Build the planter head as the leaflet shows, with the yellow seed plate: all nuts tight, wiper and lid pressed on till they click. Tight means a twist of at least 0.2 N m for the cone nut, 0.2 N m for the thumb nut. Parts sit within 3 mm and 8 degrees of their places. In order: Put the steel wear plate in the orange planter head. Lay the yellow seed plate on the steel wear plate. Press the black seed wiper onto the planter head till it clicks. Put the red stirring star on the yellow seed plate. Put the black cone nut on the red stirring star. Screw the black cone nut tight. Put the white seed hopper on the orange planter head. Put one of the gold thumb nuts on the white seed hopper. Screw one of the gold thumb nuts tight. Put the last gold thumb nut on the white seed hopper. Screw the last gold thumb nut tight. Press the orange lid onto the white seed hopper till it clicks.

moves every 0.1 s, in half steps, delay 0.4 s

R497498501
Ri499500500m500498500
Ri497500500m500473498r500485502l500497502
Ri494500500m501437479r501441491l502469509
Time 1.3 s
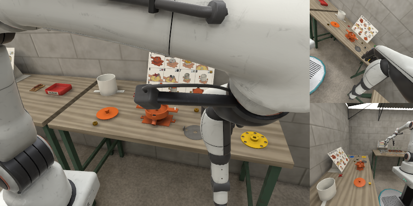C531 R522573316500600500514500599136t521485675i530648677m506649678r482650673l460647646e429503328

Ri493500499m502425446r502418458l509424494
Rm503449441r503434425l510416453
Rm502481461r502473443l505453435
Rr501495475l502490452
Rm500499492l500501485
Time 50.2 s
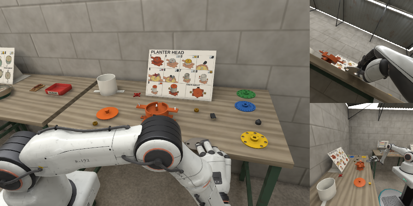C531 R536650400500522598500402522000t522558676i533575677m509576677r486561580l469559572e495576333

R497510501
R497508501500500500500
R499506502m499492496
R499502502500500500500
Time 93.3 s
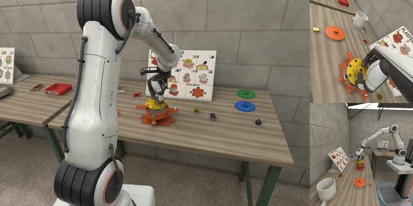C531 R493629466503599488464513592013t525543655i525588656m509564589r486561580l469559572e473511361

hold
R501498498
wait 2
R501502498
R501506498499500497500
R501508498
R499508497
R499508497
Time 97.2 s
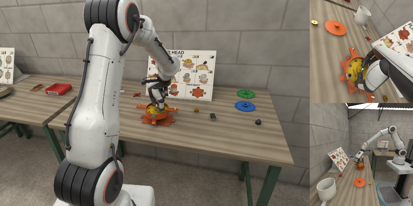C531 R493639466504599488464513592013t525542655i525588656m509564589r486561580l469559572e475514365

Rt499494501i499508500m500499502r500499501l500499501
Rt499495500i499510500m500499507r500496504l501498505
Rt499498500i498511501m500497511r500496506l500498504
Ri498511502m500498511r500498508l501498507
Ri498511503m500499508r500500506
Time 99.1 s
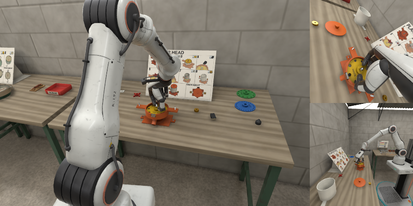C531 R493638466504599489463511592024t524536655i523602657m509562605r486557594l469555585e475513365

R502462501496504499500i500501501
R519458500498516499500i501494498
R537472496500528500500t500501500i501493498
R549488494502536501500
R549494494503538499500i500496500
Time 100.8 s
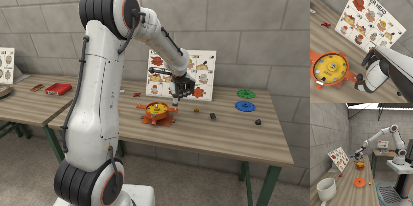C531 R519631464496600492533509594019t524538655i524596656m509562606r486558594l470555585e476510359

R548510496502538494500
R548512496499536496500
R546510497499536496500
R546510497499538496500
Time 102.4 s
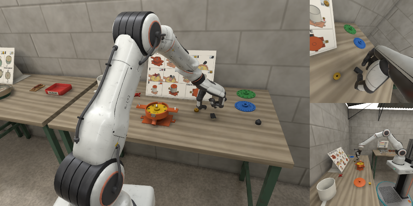C531 R560642462498600500599502510019t524538655i524596656m509562606r486558594l470555585e487526376

hold
R499496497500500500500
hold
hold
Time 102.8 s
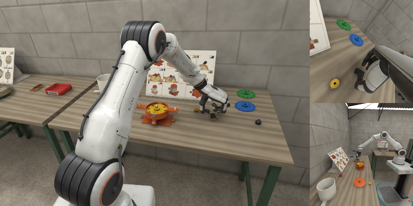C531 R565650461500600500600500497019t524538655i524596656m509562606r486558594l470555585e489531380

R499502502
R499506504
R499508504
R499508502
R500508500
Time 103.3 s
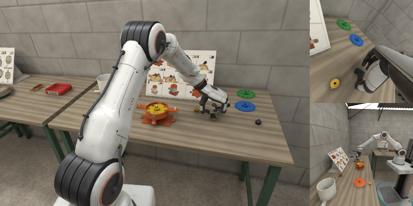C531 R565650461500600500600500497019t524538655i524596656m509562606r486558594l470555585e489531380

R498508499
R499508497
R499508497
R499508497
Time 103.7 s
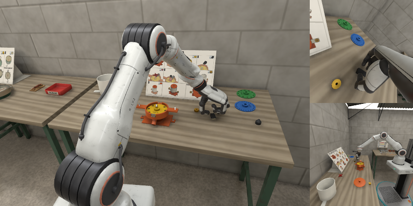C531 R565652462500600500600500497019t524538655i524596656m509562606r486558594l470555585e490532381

R499508497
R499508497
R501508498
R501506498
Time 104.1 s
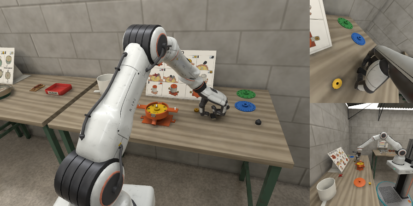C531 R565654462500600500600500497019t524538655i524596656m509562606r486558594l470555585e490533382

R499504497
hold
R499498497
hold
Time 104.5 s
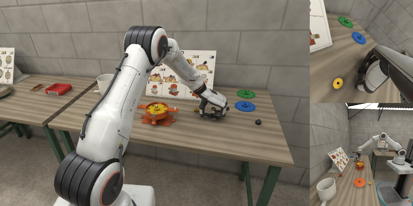C531 R565656462500600500600500497019t524538655i524596656m509562606r486558594l470555585e490534383

Ri500499501
hold
R498498499
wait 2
R499496497
R499494497t501503500i500497500
Rt501505500i501494500
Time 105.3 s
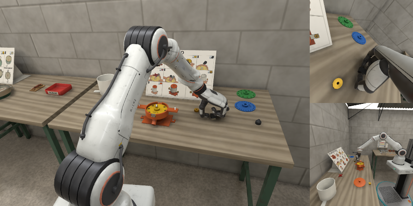C531 R565656462500600500600500497019t524538655i524595657m509562606r486558594l470555585e490534383

hold
Ri501494500
Rt500502500i500494500
Ri500494500
Rt500503499i501494499
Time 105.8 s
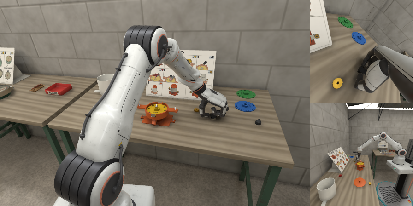C531 R565656462500600500600500497016t524540655i524593657m509562606r486558594l470555585e490534383

Rt499500499i500498499
Rt500505498i501495497m500500498r500500498l501500498
Rt501510496i502490495m500499495r500500496l501501496
Rt502514494i502487493r500500496
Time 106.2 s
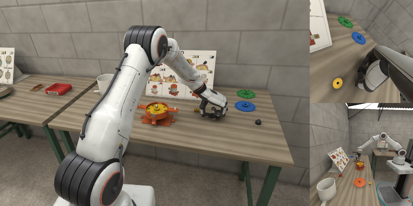C531 R565656462500600500600500497008t525544655i525585657m509562606r486558594l470555585e490534383

Rm500500495r500500496l501501496
Rt502514495i503486493m500500495r500500496l501501496
Rm500500496r500500496
Rm500500496r500501496l500501497
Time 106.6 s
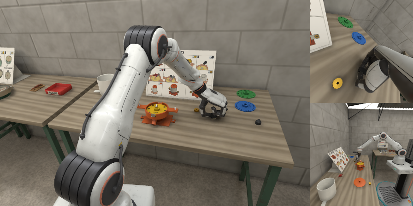C531 R565656462500600500600500497006t524545654i526583656m509561603r486557592l470556583e490534383

Ri501486493m500500496r500501496l500501497
Rm500500496r499501496l500501497
R498494499m500501496r499501496l500501497
R498474499
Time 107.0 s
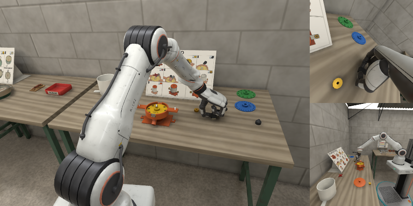C531 R565656462500600500600500497005t525546654i527583657m509561597r486557586l470557578e490534383

R491454501500502500500m500502498r500502498l500501498
R463448508500506500500
R433456517500508500500
R414464523500510500500
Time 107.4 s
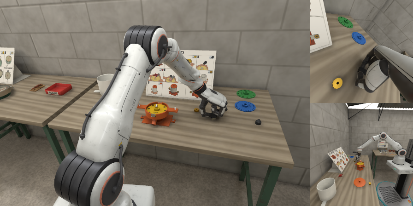C531 R565656462500600500600500497005t525546654i525583657m509561591r486559581l469559574e490534383

R408470525500510500500
R404472526499510502500
R404472526497510501500
R404472526497512501500
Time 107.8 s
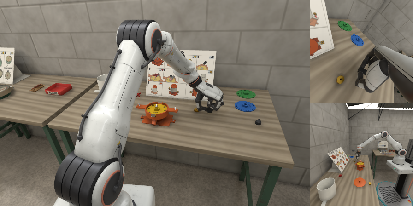C531 R558646464500600500600500493006t525546654i525583657m509563589r486560580l469560572e485529381

R403472523499512502500
R405472522499512502500
R405472524499510502500
R407474524499510502500
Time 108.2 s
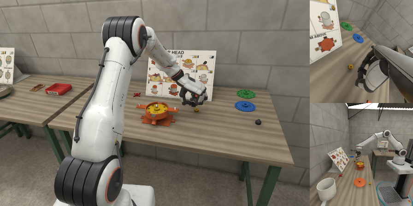C531 R538640470501600501599499486006t525546654i525583657m509563589r486560580l469560572e476527383

R407476524499510502500
R414484523499510504500
R426496518499508504500
R454516509499506502500
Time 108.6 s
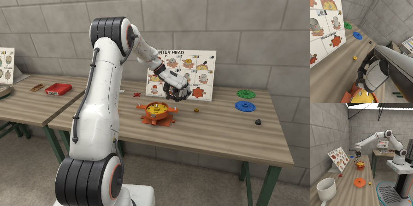C531 R520634475501600501597499478006t525546654i525583657m509563589r486560580l469560572e467528385

R484528503
R498522499499500502500
hold
hold
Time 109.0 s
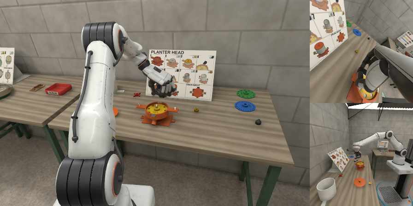C531 R501630481501600500595499470006t525546654i525583657m509563589r486560580l469560572e460531389

hold
hold
R502500494499498496500
R503502492496496492500
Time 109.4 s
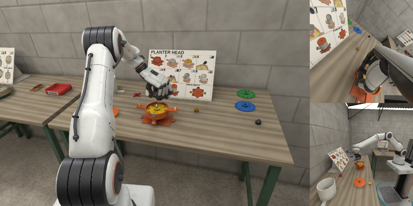C531 R497635482501600500595499469006t525546654i525583657m509563589r486560580l469560572e460534391

R502504494
R503508497499500497500
R501510496
R499510497
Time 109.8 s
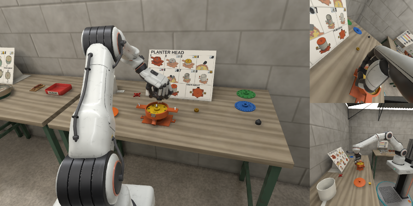C531 R497635482502600500595498469006t525546654i525583657m509563589r486560580l469560572e459533391

R501508498
R501508498
R501508496
R501508496
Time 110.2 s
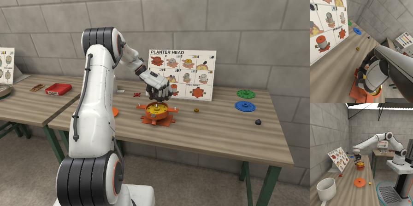C531 R498637481504600498595495470006t525546654i525583657m509563589r486560580l469560572e459534392

R501508498
R501508498
R501506498
R501504498
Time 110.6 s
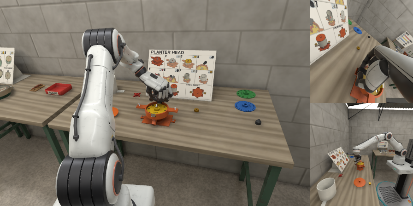C531 R498639481504600498595495470006t525546654i525583657m509563589r486560580l469560572e459535392

R501502498
R501504498
hold
R501506496
